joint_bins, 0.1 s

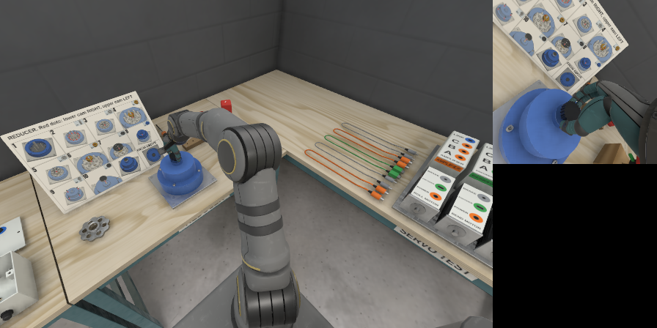R joints 35 30 30 90 -12 27 -5, 596 -83 136, 0 0 -100, 100 1 0, 33, tips 13 17 104, 20 62 105, 5 63 105. Torso joints 515. Base. Camera 0 105 670, 52 -47 -71, -67 -75 0

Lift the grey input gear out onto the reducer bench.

128 128 128 127 128 129 128 57 128 129 127 128 127 128 128 128 128 128 128 128 128
